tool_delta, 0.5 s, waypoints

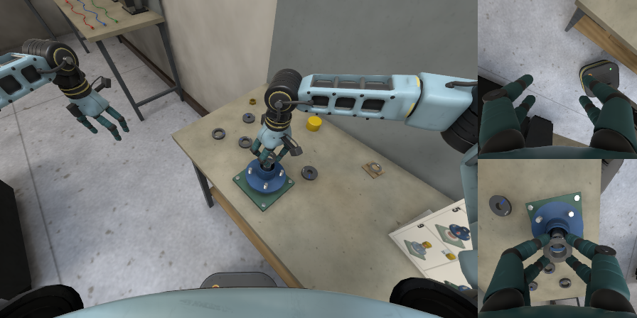R 90 458 329, 0 100 -1, -86 0 -51, 20, tips 19 -17 130, 19 19 131, -19 20 131, -19 -19 130. L -402 435 416, 0 100 0, 94 0 -33, 71, tips 19 44 131, 19 -43 131, -19 -44 131, -19 44 131. Base. Camera 621, 0 82 57, 100 0 0

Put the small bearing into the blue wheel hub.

R500499507500500500485t499509497i500484494m500485494r500514495 L500500500500500500501t500500500i500500500m500500500r500500500 B500500500
